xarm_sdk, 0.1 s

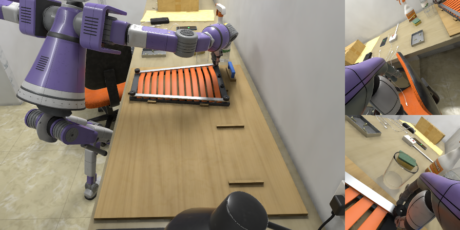R 560 -482 825, 0 0 -100, 77 64 0, 18, tips 14 31 124, 24 64 125, 6 64 124, -10 40 62. L 297 362 984, 0 1 -100, -83 56 0, 96, tips 15 12 123, 21 -106 124, 4 -106 125, -13 -107 122. Base. Camera -704 -946 1479, 68 41 -61, 49 -87 -3
right.set_servo_cartesian([559.6, -481.6, 824.7, 179.9, 0.0, 129.8])
right.set_gripper_position(159)
right.move_thumb(13.6, 31.0, 123.7)
right.move_index(23.5, 64.1, 125.2)
right.move_middle(6.4, 63.8, 124.5)
right.move_ring(-9.8, 40.3, 62.4)
left.set_servo_cartesian([297.1, 361.6, 984.4, 179.7, 0.3, -124.2])
left.set_gripper_position(850)
left.move_thumb(15.1, 12.0, 123.1)
left.move_index(21.1, -105.7, 124.2)
left.move_middle(4.0, -106.2, 125.3)
left.move_ring(-12.5, -106.9, 121.6)
base.move(0.0, 0.0, 0.0)

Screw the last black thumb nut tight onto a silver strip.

right.set_servo_cartesian([559.7, -481.6, 825.7, 179.9, 0.0, 118.3])
right.set_gripper_position(26)
right.move_thumb(17.6, 54.0, 114.7)
right.move_index(21.6, 52.4, 121.2)
right.move_middle(5.4, 52.9, 119.5)
right.move_ring(-9.9, 40.3, 60.1)
left.set_servo_cartesian([297.0, 361.7, 984.3, 179.7, 0.3, -124.2])
base.move(-0.1, 0.1, 0.0)
